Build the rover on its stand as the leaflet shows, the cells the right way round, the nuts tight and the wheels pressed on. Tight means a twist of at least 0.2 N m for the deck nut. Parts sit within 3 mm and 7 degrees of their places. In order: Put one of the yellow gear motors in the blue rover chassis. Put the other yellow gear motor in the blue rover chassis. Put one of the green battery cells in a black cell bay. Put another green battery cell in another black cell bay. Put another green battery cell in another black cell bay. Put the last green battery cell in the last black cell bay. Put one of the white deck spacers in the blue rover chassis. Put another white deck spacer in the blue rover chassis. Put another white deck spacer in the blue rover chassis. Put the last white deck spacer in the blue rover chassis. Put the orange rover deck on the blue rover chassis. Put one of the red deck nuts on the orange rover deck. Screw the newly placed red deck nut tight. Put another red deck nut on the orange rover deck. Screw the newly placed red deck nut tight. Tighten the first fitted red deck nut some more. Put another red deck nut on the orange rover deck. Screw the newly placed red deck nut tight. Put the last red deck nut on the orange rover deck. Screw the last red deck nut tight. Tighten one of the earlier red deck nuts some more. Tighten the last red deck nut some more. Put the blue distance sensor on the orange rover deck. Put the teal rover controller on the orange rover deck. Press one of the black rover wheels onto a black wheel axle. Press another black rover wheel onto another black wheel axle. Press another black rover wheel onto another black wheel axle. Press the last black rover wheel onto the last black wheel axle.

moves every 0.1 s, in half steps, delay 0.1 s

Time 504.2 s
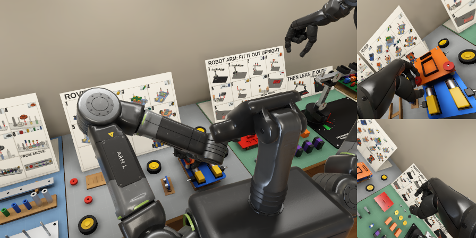C540 R595588441501600499433502574017t515524624i515569626m506544574r490540566l479540559e646599391 L508665393493599512550514415021t515483624i522432624m505461608r490460566l479461559e451592363

L497496501
L497490501
L498486499
L500484500
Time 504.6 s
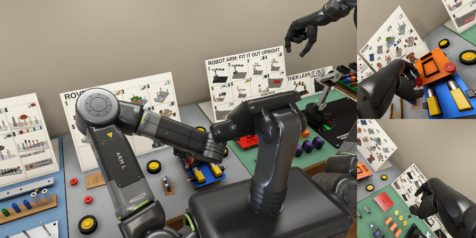C540 R595588441501600499433502574017t515524624i515569626m506544574r490540566l479540559e646599391 L507664393493599512550514415020t515483624i522433624m505461608r490460566l479461559e450591362

L498484499
L498486499
hold
hold
